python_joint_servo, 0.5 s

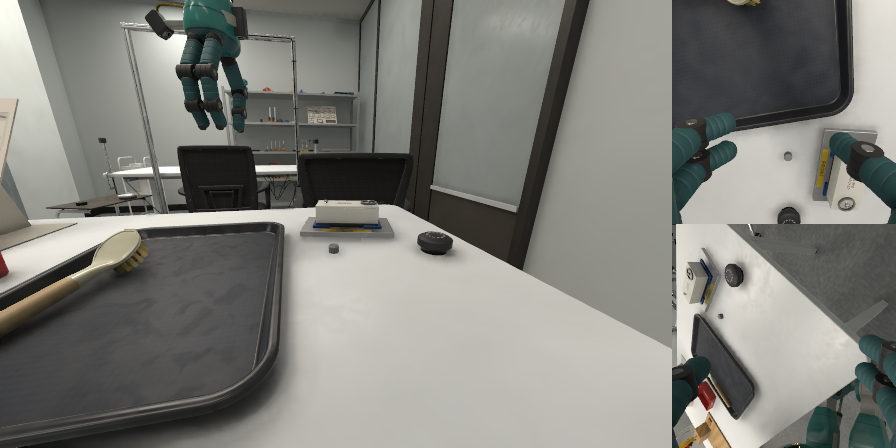R joints 155 116 -119 124 -53 58 -41, 437 -257 960, 23 60 -77, -27 -72 -64, 109, tips 0 -64 145, 12 63 146, -12 62 147. L joints 103 91 -51 108 -75 104 66, 472 328 961, 1 0 -100, 94 35 1, 68, tips 0 42 143, 12 -43 144, -12 -43 144. Torso joints 357. Base. Head 22 17. Camera 178 36 923, 88 36 -29, 38 -92 0
right.servo_j([2.706, 2.027, -2.076, 2.159, -0.921, 1.021, -0.709])
right.gripper.move(0.109)
right.move_thumb(0.000, -0.064, 0.145)
right.move_index(0.012, 0.063, 0.146)
right.move_middle(-0.012, 0.062, 0.147)
left.servo_j([1.790, 1.586, -0.887, 1.880, -1.314, 1.811, 1.145])
left.gripper.move(0.068)
left.move_thumb(0.000, 0.042, 0.143)
left.move_index(0.012, -0.043, 0.144)
left.move_middle(-0.012, -0.043, 0.144)
torso.move(0.357)
base.move(0.000, 0.000, 0.000)
head.move(0.390, 0.299)

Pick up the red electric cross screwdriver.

right.servo_j([2.707, 2.027, -2.075, 2.160, -0.923, 1.021, -0.707])
right.gripper.move(0.110)
right.move_index(0.012, 0.063, 0.147)
left.servo_j([1.710, 1.927, -0.826, 2.069, -1.139, 1.744, 1.038])
left.gripper.move(0.078)
left.move_thumb(0.000, 0.049, 0.146)
left.move_index(0.012, -0.047, 0.147)
left.move_middle(-0.012, -0.047, 0.147)
head.move(0.393, 0.297)
